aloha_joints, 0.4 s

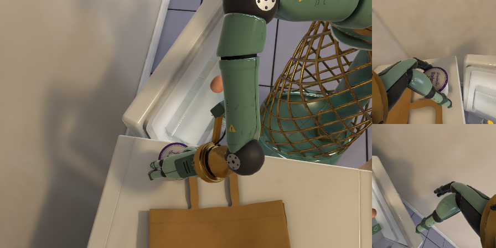R joints 153 11 68 103 113 70 -97, 359 6 1091, 0 0 -100, 100 0 0, 81, tips 13 -10 103, 18 89 104, 3 89 105. L joints 118 20 -62 99 -70 71 93, 372 435 902, 22 -37 -90, -85 -52 0, 81, tips 13 9 104, 18 -87 105, 3 -88 105. Torso joints 655. Camera 254 611 1518, 17 -38 -91, -98 -18 -10
[2.051, 0.348, -1.088, 1.726, -1.217, 1.237, 1.631, 1.00, 0.013, 0.009, 0.104, 0.018, -0.087, 0.105, 0.003, -0.088, 0.105, 2.670, 0.184, 1.192, 1.790, 1.967, 1.215, -1.692, 1.00, 0.013, -0.010, 0.103, 0.018, 0.089, 0.104, 0.003, 0.089, 0.105, 0.655]

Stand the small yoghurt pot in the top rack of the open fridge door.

[2.051, 0.348, -1.088, 1.725, -1.217, 1.236, 1.632, 0.83, 0.013, 0.001, 0.104, 0.018, -0.078, 0.106, 0.003, -0.079, 0.105, 2.670, 0.184, 1.191, 1.789, 1.967, 1.215, -1.693, 1.00, 0.013, -0.010, 0.103, 0.018, 0.089, 0.104, 0.003, 0.089, 0.105, 0.655]
